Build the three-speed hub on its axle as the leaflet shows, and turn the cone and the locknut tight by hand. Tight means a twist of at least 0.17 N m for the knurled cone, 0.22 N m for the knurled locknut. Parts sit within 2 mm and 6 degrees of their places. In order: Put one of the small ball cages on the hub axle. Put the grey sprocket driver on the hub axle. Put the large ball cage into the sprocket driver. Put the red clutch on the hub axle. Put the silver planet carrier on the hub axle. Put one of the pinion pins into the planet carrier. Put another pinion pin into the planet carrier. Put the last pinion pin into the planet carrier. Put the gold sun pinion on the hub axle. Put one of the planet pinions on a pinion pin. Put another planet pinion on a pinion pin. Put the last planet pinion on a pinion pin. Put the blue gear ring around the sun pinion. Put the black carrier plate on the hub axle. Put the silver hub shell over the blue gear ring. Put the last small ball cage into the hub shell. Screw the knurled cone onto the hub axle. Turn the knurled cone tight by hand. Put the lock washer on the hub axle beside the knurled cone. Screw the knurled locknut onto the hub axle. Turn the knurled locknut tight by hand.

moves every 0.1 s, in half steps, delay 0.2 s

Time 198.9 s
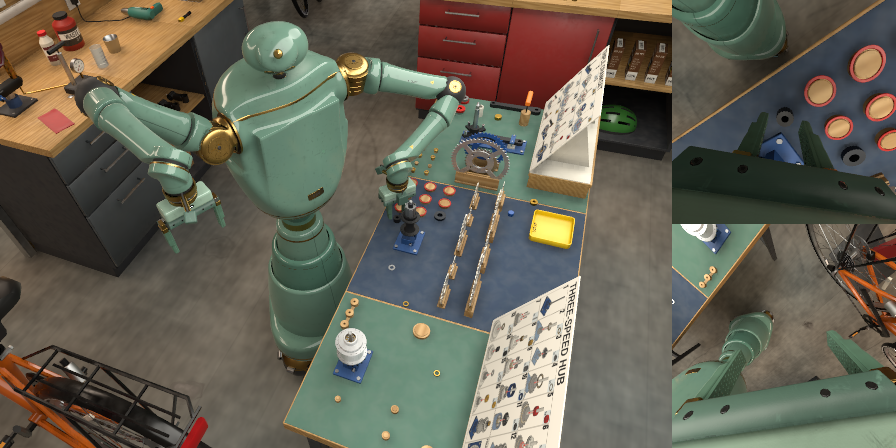C547 R407722449500600500421500439110e356657500 L531816547500600500593500538042e575733597

L502520502
L500506502
hold
hold
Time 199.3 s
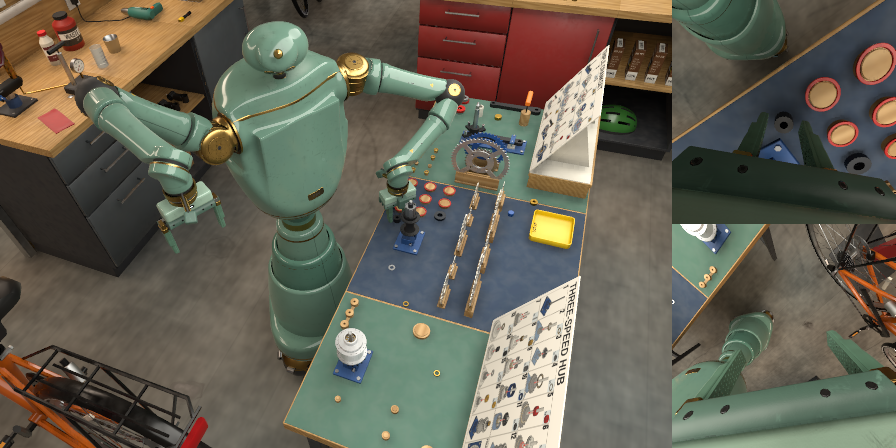C547 R407722449500600500421500439110e356657500 L531820547500600500593500538042e575735596

L500498500500500500476
hold
hold
hold
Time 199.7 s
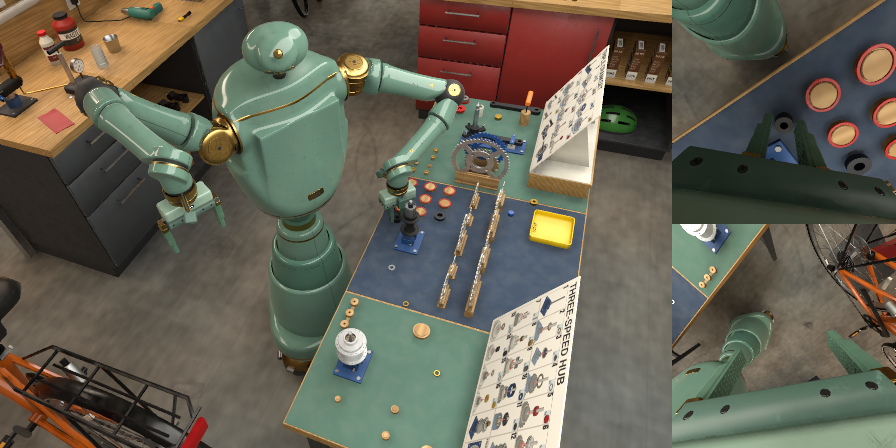C547 R407722449500600500421500439110e356657500 L531820547500600500593500538024e575735596

L500496500
L500482500500500500492
L500466500
L500464502
L500472502
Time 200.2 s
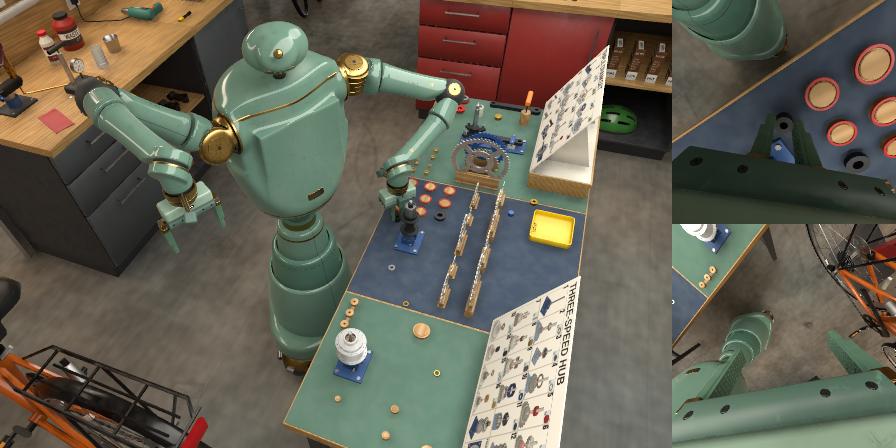C547 R407722449500600500421500439110e356657500 L531817547500600500593500538024e575733597

L500486500
hold
hold
hold
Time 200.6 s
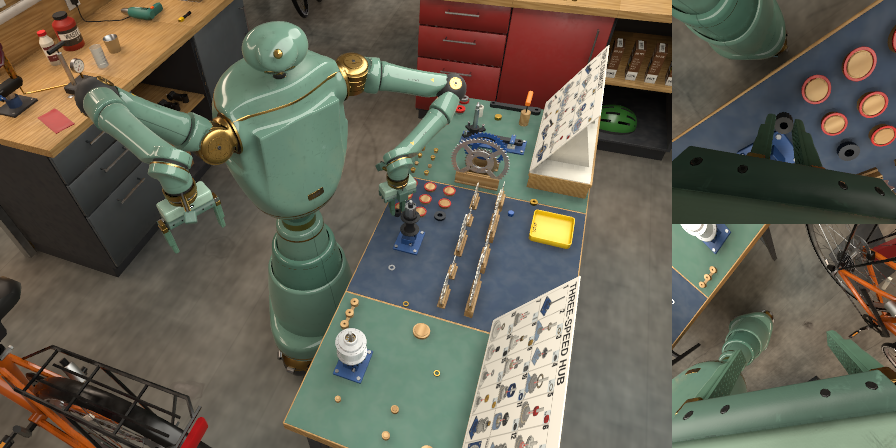C547 R407722449500600500421500439110e356657500 L531812547500600500593500538024e576731598

L502470498
L505440492
L510416481
L517404471
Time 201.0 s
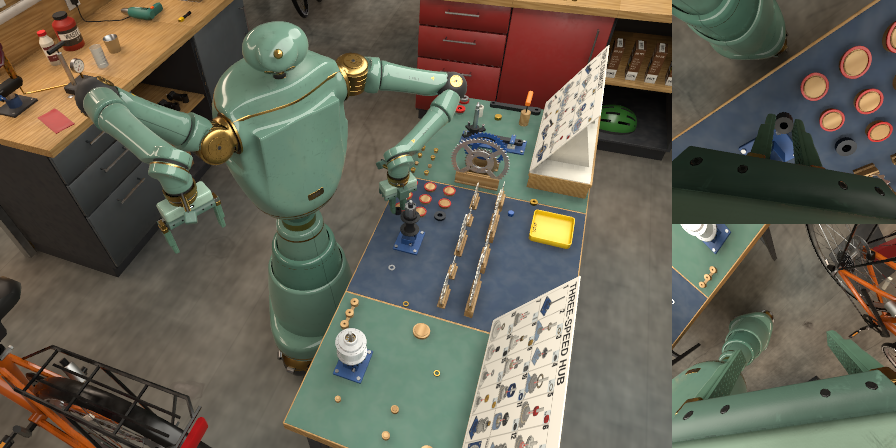C547 R407722449500600500421500439110e356657500 L532806546500600500593500538024e576727598

L521400468
L523400464
L528408454
L535420441
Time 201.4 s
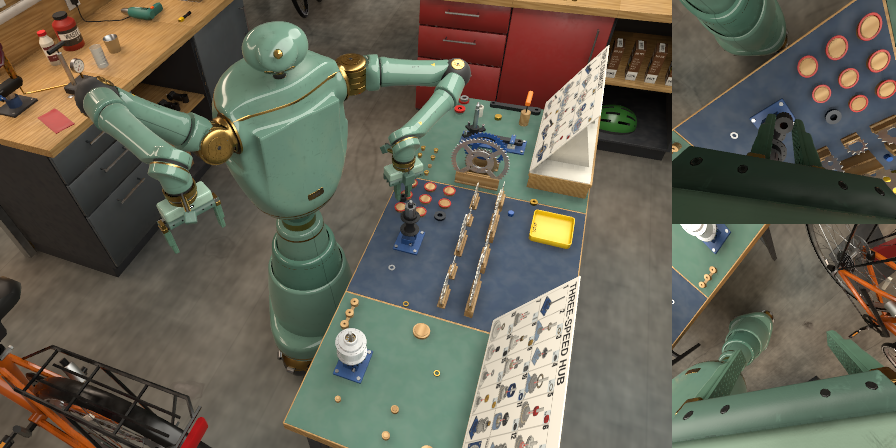C547 R407722449500600500421500439110e356657500 L536784539500600500593500538024e578715597

L542438427
L547456420
L542474427
L535490441
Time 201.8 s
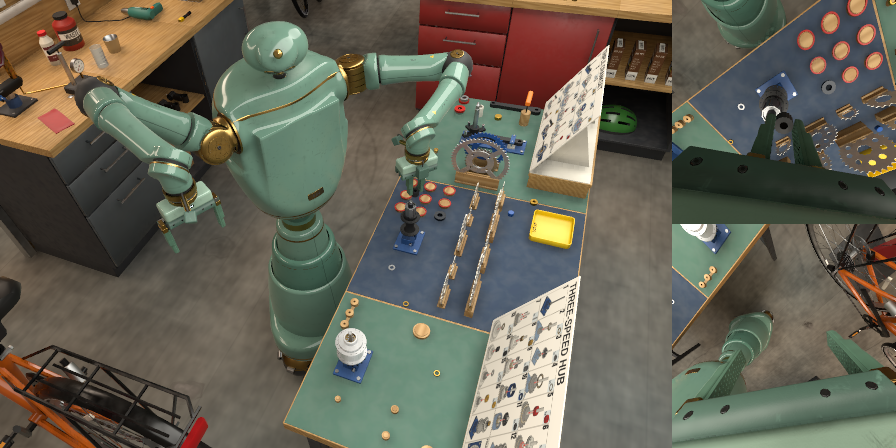C547 R407722449500600500421500439110e356657500 L545770524499600501593500538024e576707588

L523518462
L512544479
L507550493
L502544500
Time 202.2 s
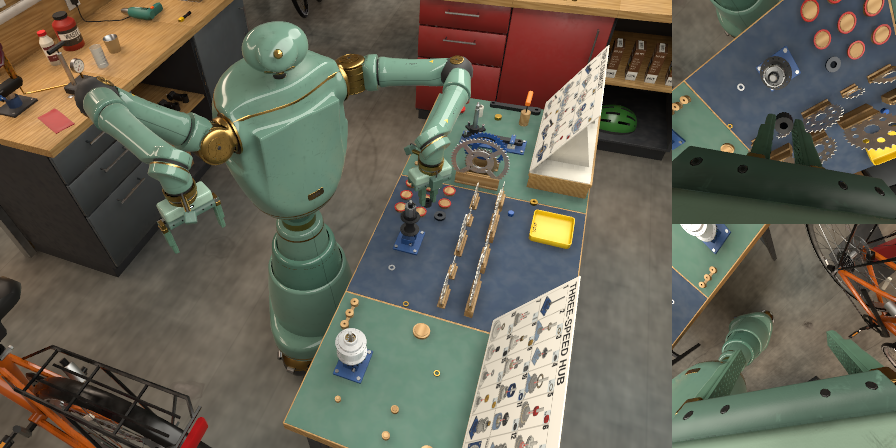C547 R407722449500600500421500439110e356657500 L550773514500600501593500538024e575709581

L500526502
hold
hold
hold
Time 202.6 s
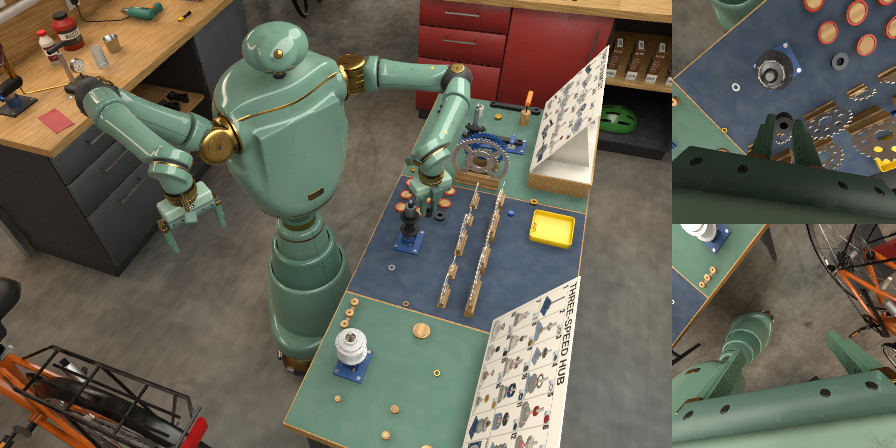C547 R407722449500600500421500439110e356657500 L550780514500600500593500538024e575713581

B501500497
B504499487
B509499473
B513498459
B516497447
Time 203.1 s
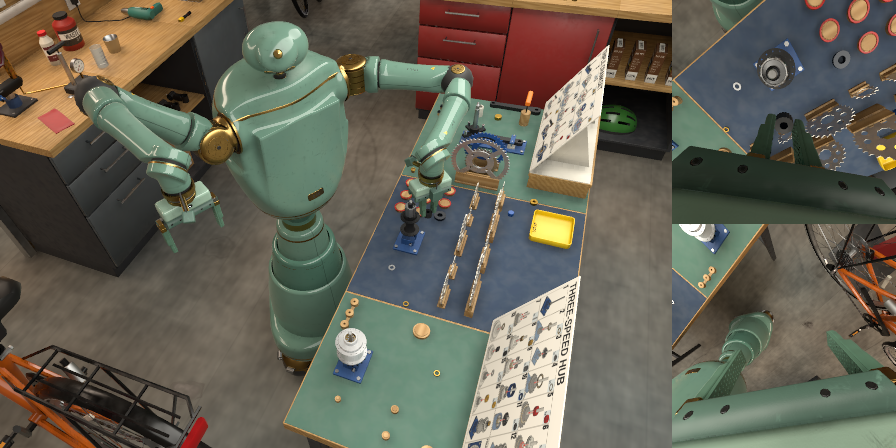C547 R404722449500600500419500442110e354657502 L549780511500600500594500535024e577713574

B519497439
B521497433
B522496430
B522496429
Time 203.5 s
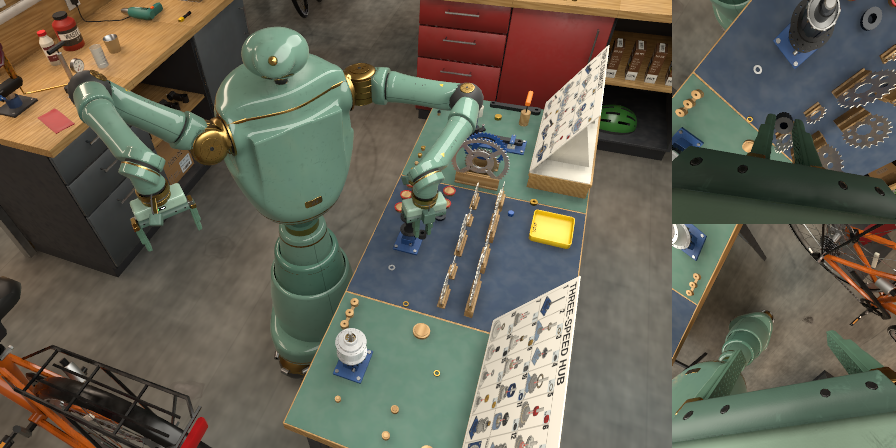C547 R387722451500600500410500456110e347657513 L540780486500600500598500519024e578713542

B521496433
B519496439
B516497448
B513498460
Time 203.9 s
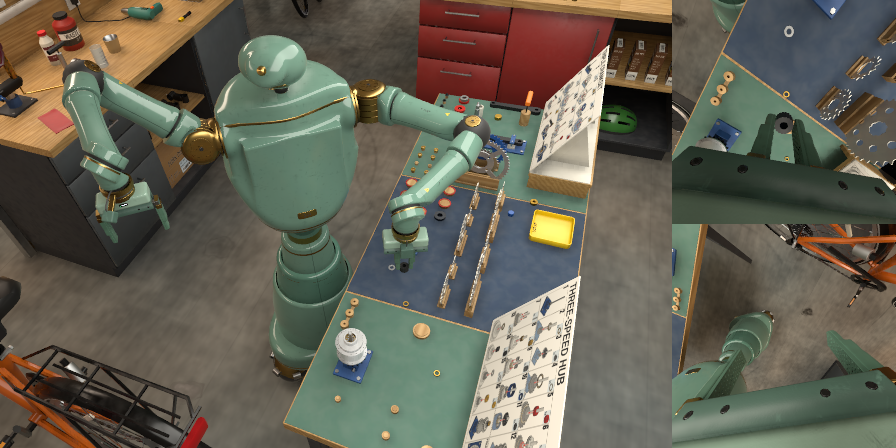C547 R366722456500600500403500476110e340657525 L524780459500600500600500497024e572713507

B508499474
B504500487
hold
hold
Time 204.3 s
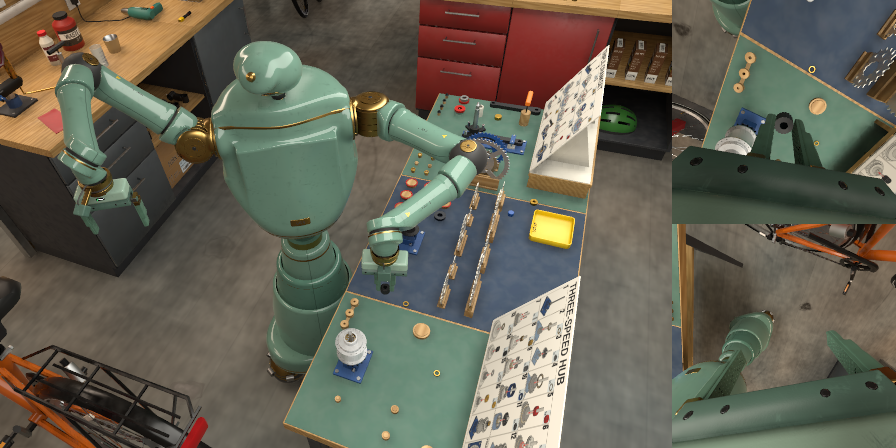C547 R356722461500600500401500487110e338657531 L513780447500600500599500487024e568713492

hold
hold
L495498494500490500500
L489496487500480500500
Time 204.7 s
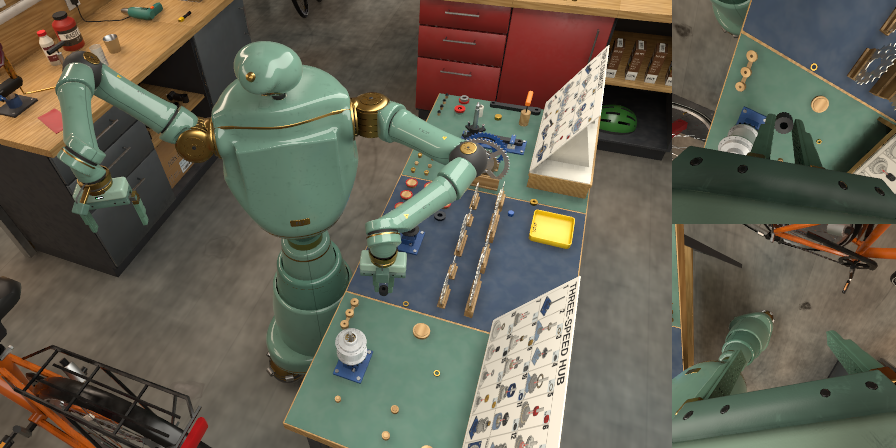C547 R356722461500600500401500487110e338657531 L513780447500600500599500486024e568713492

L482494480500474500500
L478494476500468500500
L476494476500466500500
L478494476498464500500
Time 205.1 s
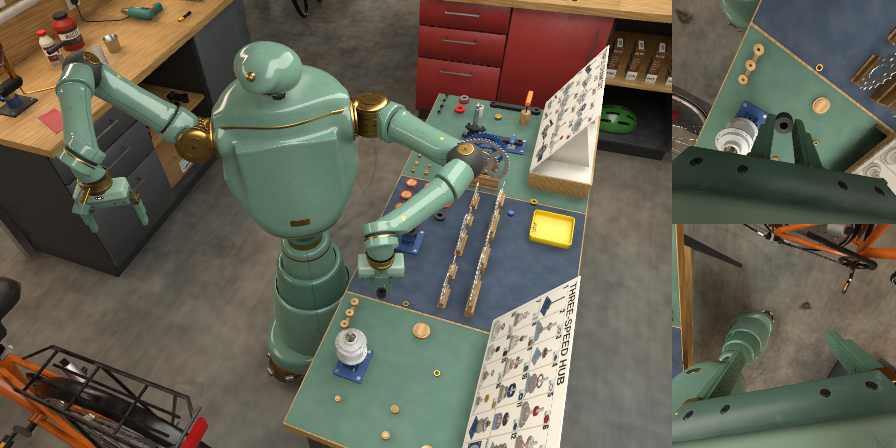C547 R356722461500600500401500487110e338657531 L510779443500600500600500503024e564711488

L480494476498464500500
L480494474500464500500
L478494474500466500500
L478494474498466500500
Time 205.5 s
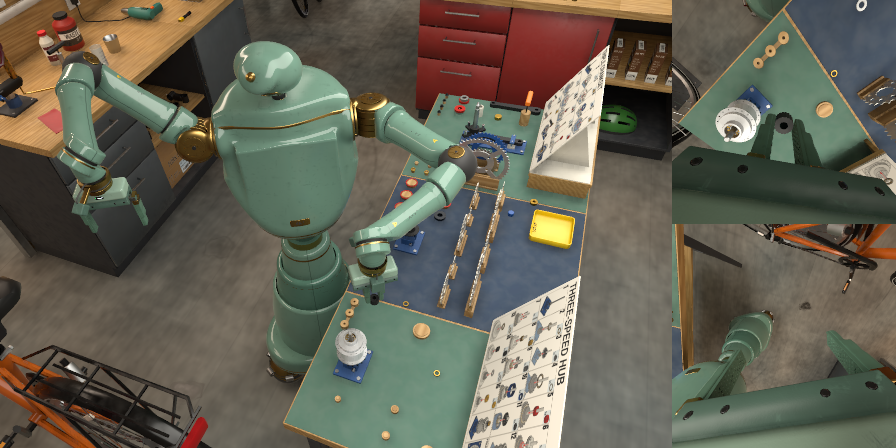C547 R356722461500600500401500487110e338657531 L506778438500600500595500530024e558709484

L478494474498464500500
L478494474500464500500
L478494474500466502500
L478496476498466502500
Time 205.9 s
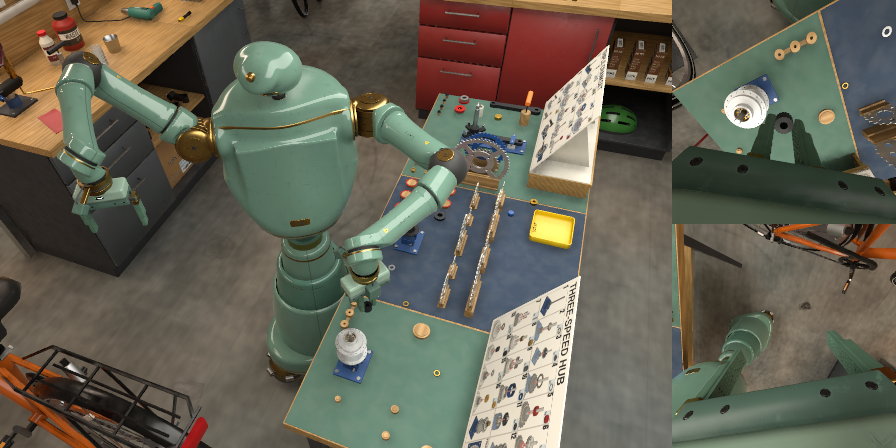C547 R356722461500600500401500487110e338657531 L501777432501600500583499555024e551707479

L478498476498464500500
L478498474500464500500
L478496474500466500500
L478498474498466500500
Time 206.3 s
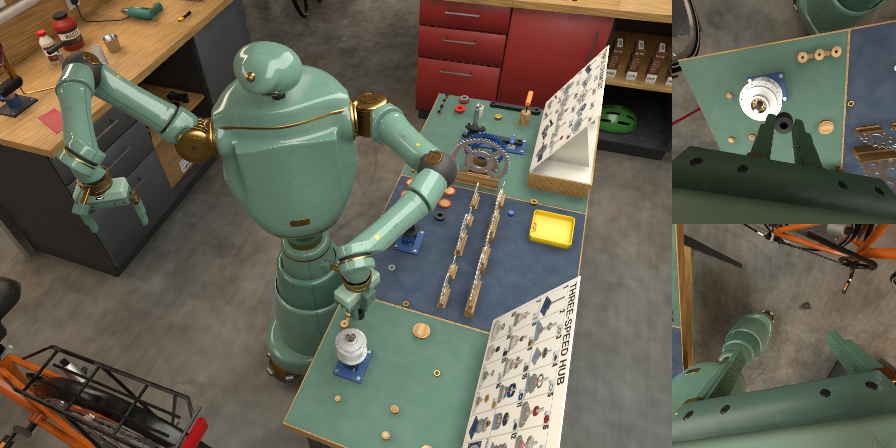C547 R356722461500600500401500487110e338657531 L496776426500600500565500576024e544706476

L482500478498470500500
L485500483500476500500
L489510489500484500500
L494520495500490500500
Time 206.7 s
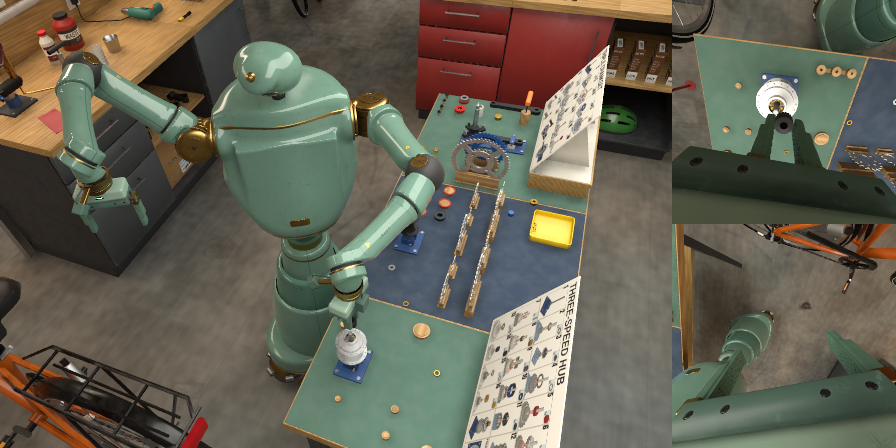C547 R356722461500600500401500487110e338657531 L491776421500600500545500590024e537706473

L498516498
hold
hold
hold
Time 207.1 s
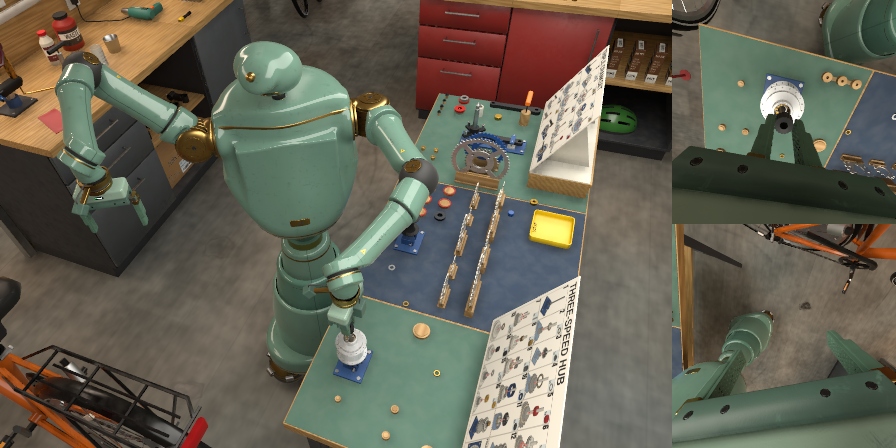C547 R356722461500600500401500487110e338657531 L490780419500600501539499592024e536708472

L502500500498500500500
L504504498
L502510498
L500514500
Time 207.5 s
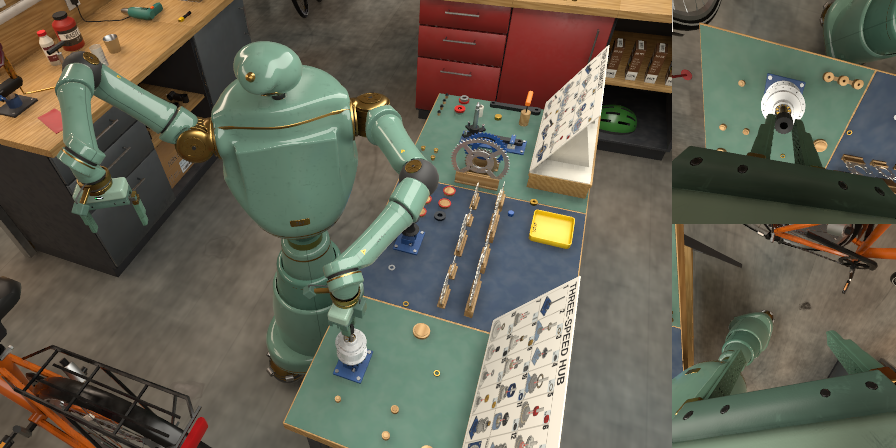C547 R356722461500600500401500487110e338657531 L490780419500600500539500592024e536708472

hold
hold
hold
hold
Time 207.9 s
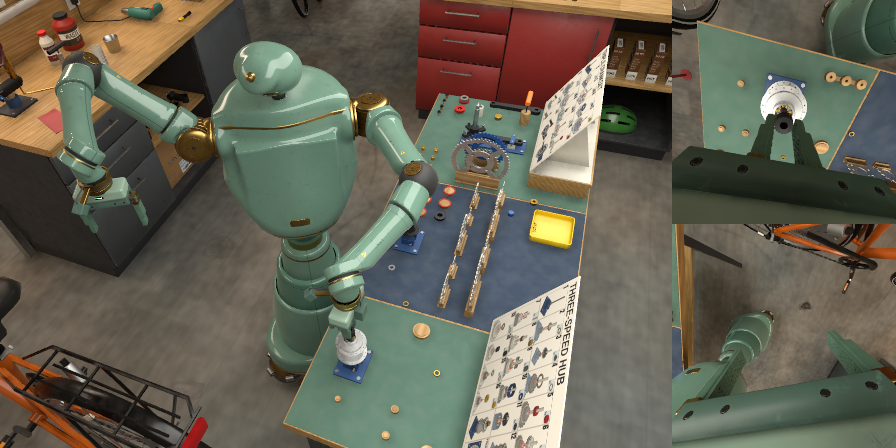C547 R356722461500600500401500487110e338657531 L490782419500600500539500592024e536709472

hold
hold
L498500500
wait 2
L500518502500500500490
L500534500
L498530500
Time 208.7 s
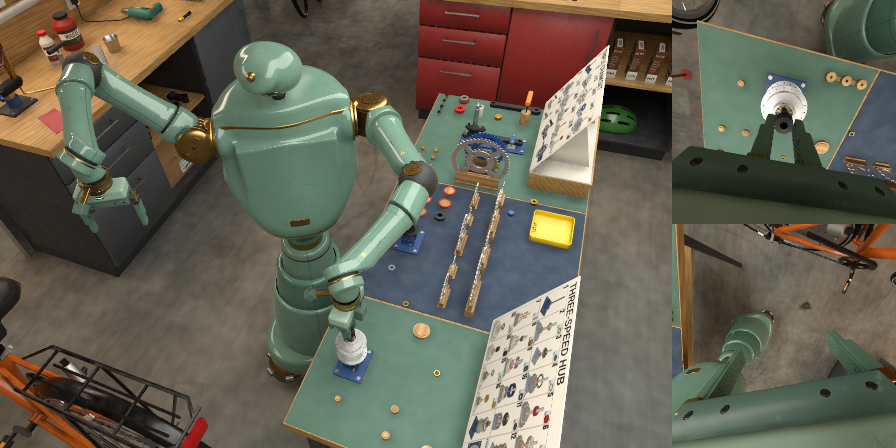C547 R356722461500600500401500487110e338657531 L490782419500600500538500592024e535710472

L498518500500506500500
L498508500500544500500
L498504500500586500500
L498504500500604502500
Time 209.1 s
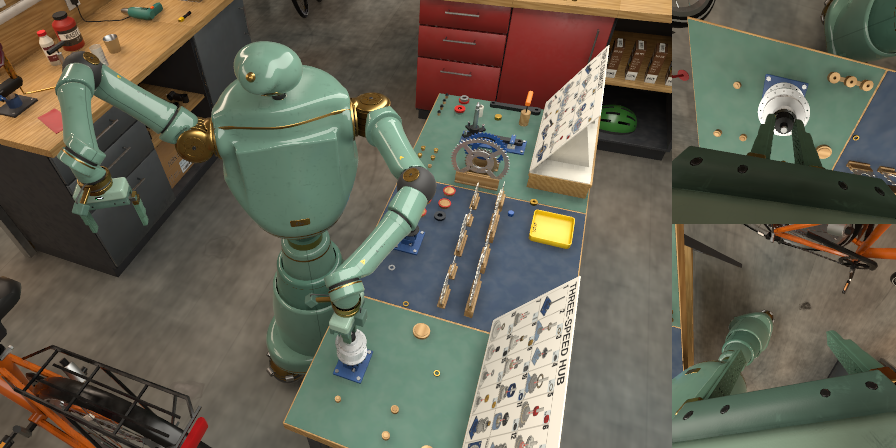C547 R356722462500600499401500487110e338657531 L490788419501600500545500589024e535714472

L498504500500608502500
L498504500500608502500
L496504500500606502500
L496504500500606500500
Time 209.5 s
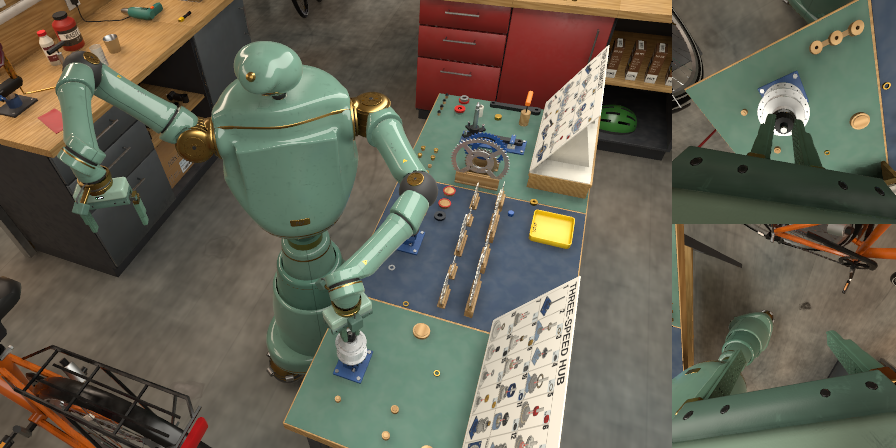C547 R356722462500600500401500487110e338657531 L491788419500600500595500532024e536719473

L496504500500608502500e502516502
L496504500500608502500
L496504500500606500500
L496504500500608500500
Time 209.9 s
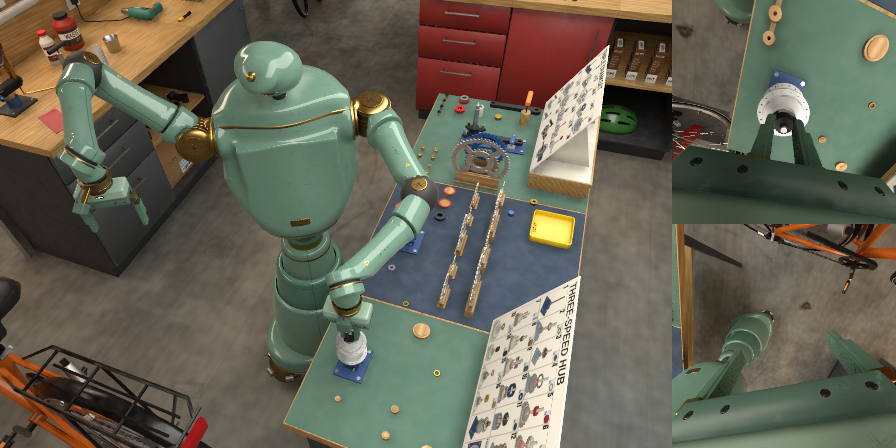C547 R356722462500600500401500487110e338657531 L491788419500600500588500452024e537722473

L494504499500608502500
L494504501500606502500
L494504501500608502500
L494504501500608502500
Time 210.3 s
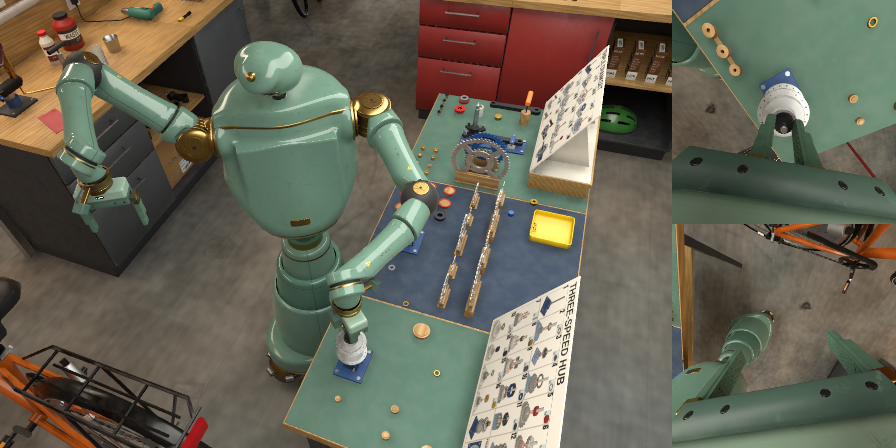C547 R356722462500600500401500487110e338657531 L491788418500600500526500403024e537727474

L494504501500608500500
L494504501500608500500
L494504501502608502500
L494504503502608502500
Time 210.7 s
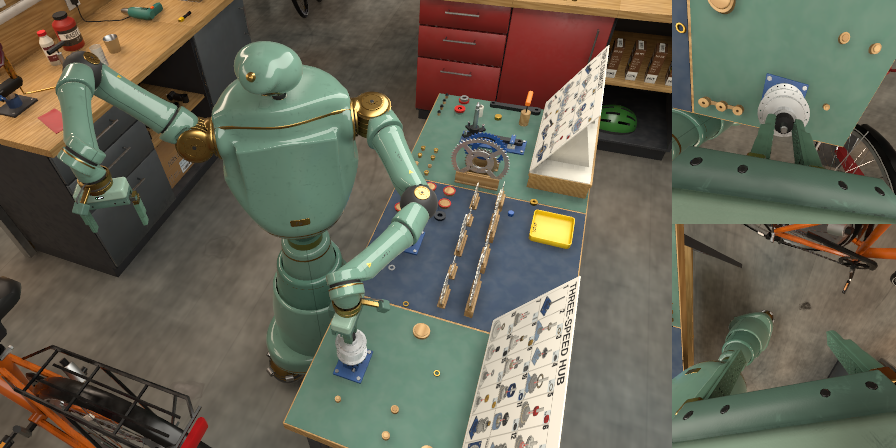C547 R356722461500600500401500487110e338657531 L490788418501600500446500416024e536731474

L494504503500608502500
L496504504500608500500
L496504504500608500500e496510502
L496504504502608500500
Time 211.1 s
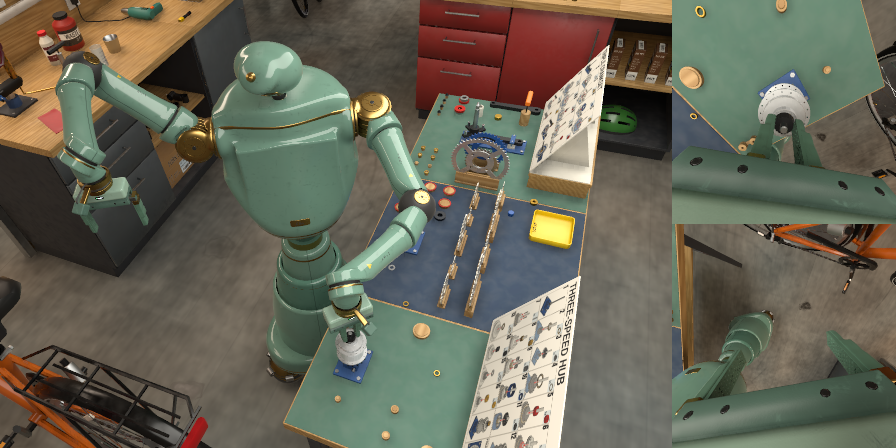C547 R356722461500600500401500487110e338657531 L490788418500600500402500482024e535734475

L496504504502606500500
L496502504502606500500
L496502502502600502500
L496502502500564502500
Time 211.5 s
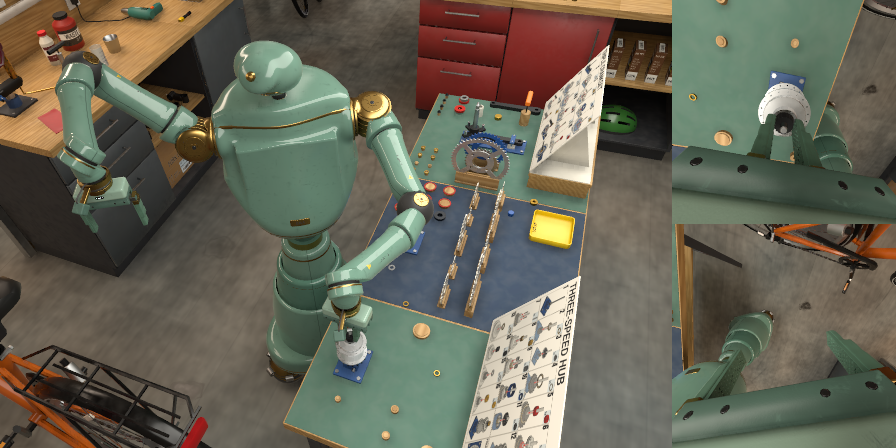C547 R356722461500600500401500487110e338657531 L490788419501600500419501559024e535736475

hold
L498502502
hold
L498502502502494500515
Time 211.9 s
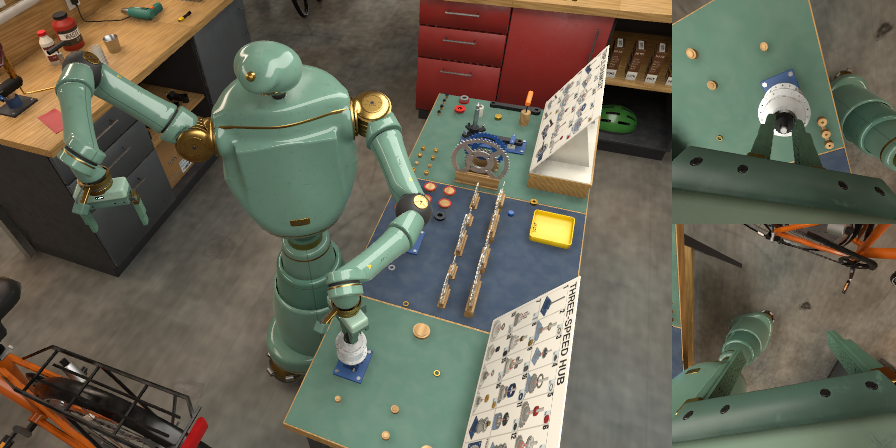C547 R356722461500600500401500487110e338657531 L490788419501600500447501585024e534738476

L498502502502456500510
L500500502500416500500
L500498502498400500500
L500498500498398500500
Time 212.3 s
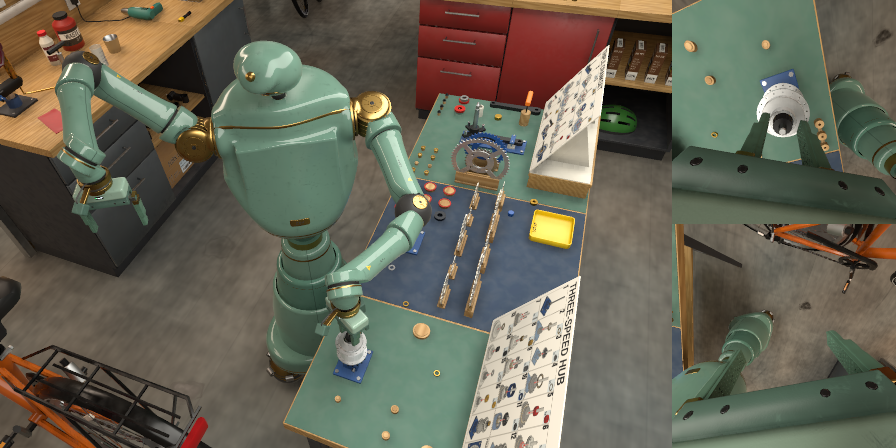C547 R356722461500600500401500487110e338657531 L490789419501600501428500570034e534737475

L502498500500396500500
L502500500500396500500
L500500500500398500500
L500498502500398500500
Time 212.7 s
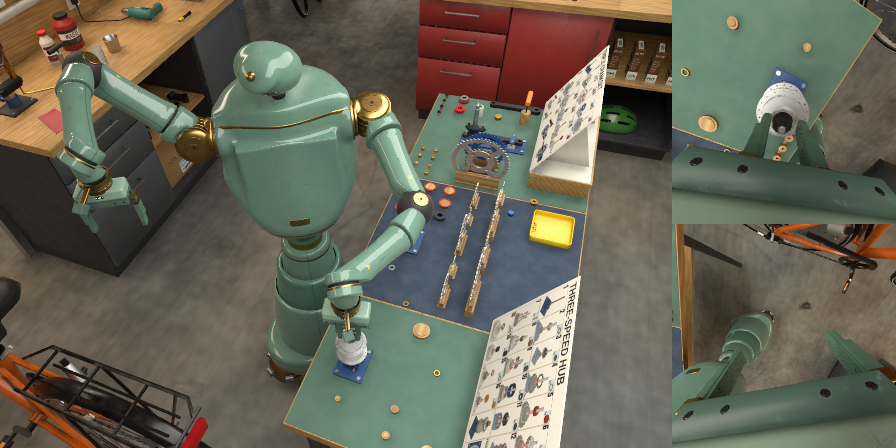C547 R356722461500600500401500487110e338657531 L490789419500600501400501497034e535734475

L500498502500396500500
L500500500500396500500
L500500500500398500500
L500498502500398500500e506478497
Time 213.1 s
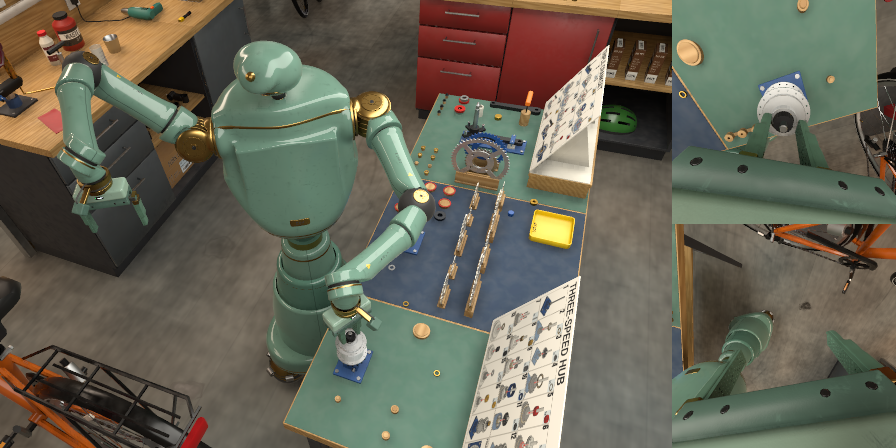C547 R356722461500600500401500487110e338657531 L490789419500600500432500426034e536731474

L500498502500396500500
L500498500500398500500
L500498500500398500500
L500500500500396500500
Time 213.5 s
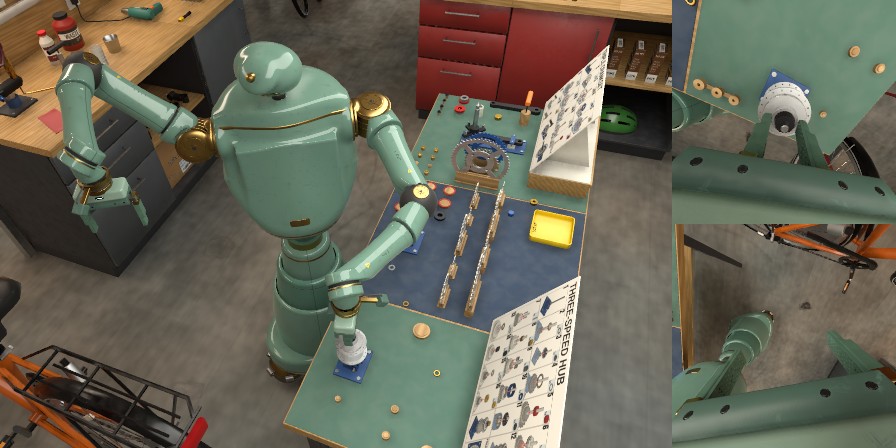C547 R356722461500600500401500487110e338657531 L490789419500600500505500400034e537727473

L500500502500396500500
L500498502500396500500
L500498502500398500500
L500500500500398502500
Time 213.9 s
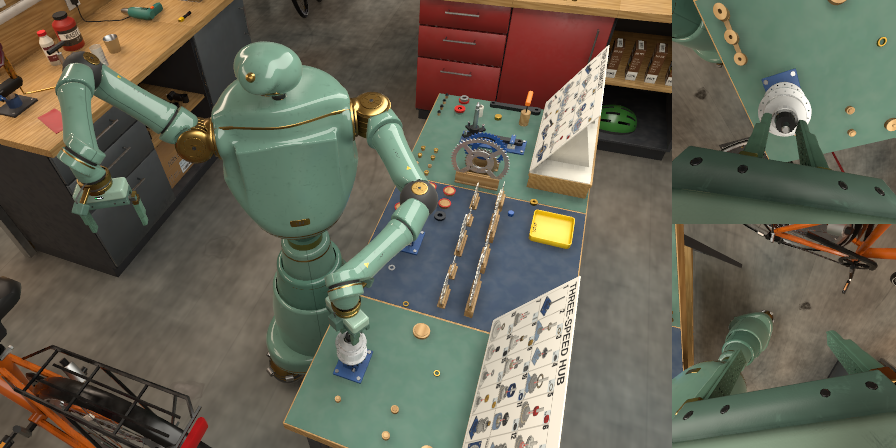C547 R356722461500600500401500487110e338657531 L490789418500600500575500434034e537723473

L500500500500396502500
L502498500500398500500
L500498500500398500500e492474495
L500500502500396500500
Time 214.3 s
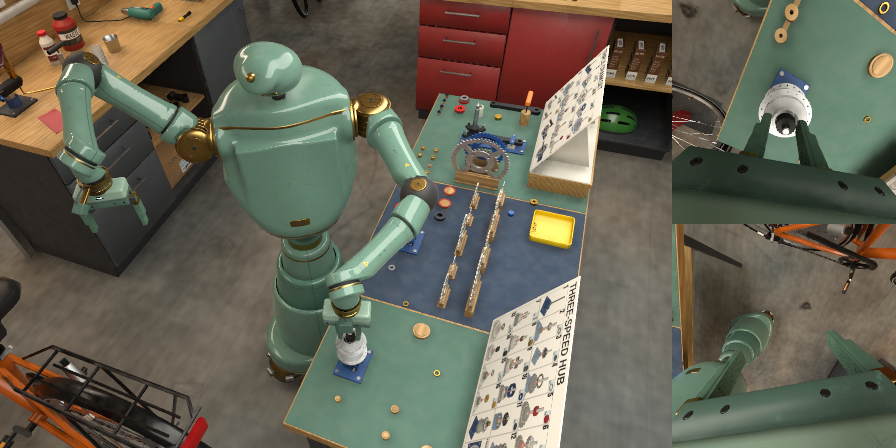C547 R356722461500600500401500487110e338657531 L490789418500600500600500508034e536720473

L500498502500396500500
L500498502500412500466
L502500500500488500500
L500498500500568500500
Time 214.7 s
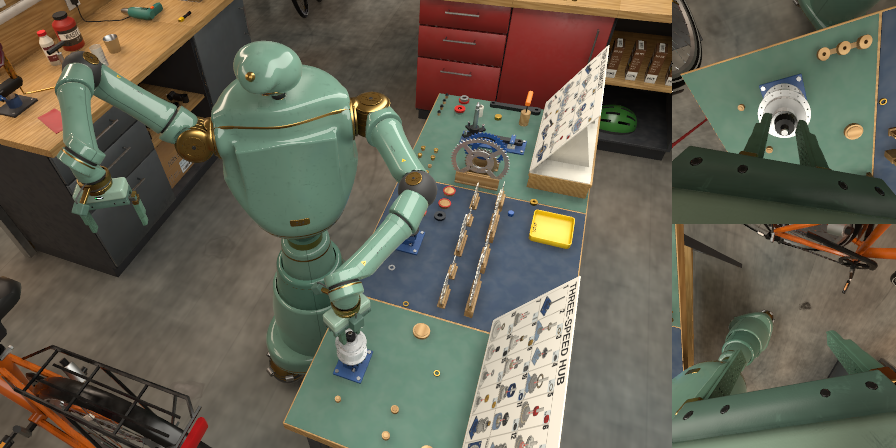C547 R356722461500600500401500487110e338657531 L490789419500600500565500576034e535715472

L500498500500602500500
L498500498500610502500
L498500498500610502500
L498500498500608500500
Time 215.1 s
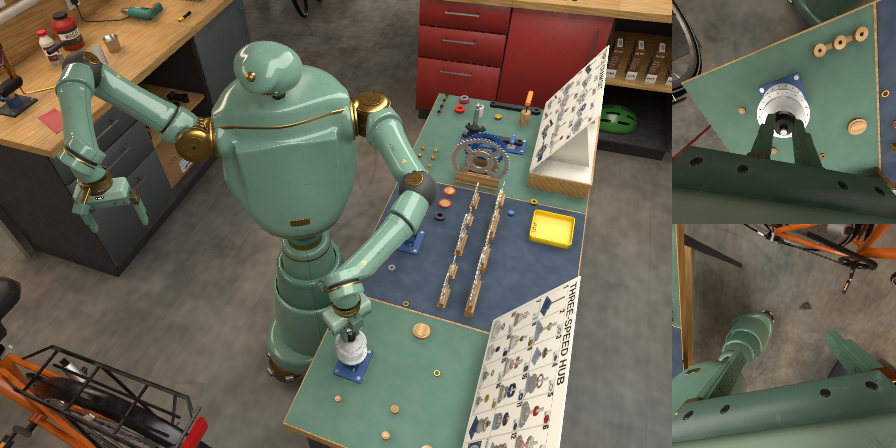C547 R356722461500600500401500487110e338657531 L490789419500600500592500538024e536719473

L496500498500608500500
L496500498500610502500e502514502
L494500497500610502500
L494498497500610502500
